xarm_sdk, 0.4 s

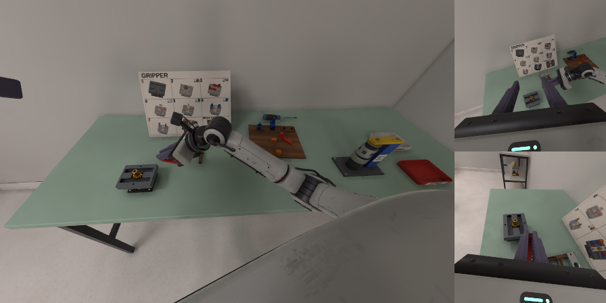R 552 42 130, 50 64 -58, 79 -61 0, 10. L 455 190 439, 69 -43 -59, -53 -85 0, 60. Base. Head -23 48. Camera 143 -31 529, 62 -26 -74, -39 -92 0
right.set_servo_cartesian([552.5, 41.7, 130.1, 179.6, -54.5, 52.7])
right.set_gripper_position(66)
left.set_servo_cartesian([455.1, 190.1, 439.4, -179.6, -53.8, -32.3])
left.set_gripper_position(401)
base.move(0.0, 0.0, 0.0)
head.move(-23.0, 47.6)

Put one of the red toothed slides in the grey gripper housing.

right.set_servo_cartesian([553.0, 138.9, 131.2, 179.5, -54.7, 63.9])
right.set_gripper_position(0)
left.set_servo_cartesian([455.2, 189.9, 439.4, -179.7, -53.8, -32.3])
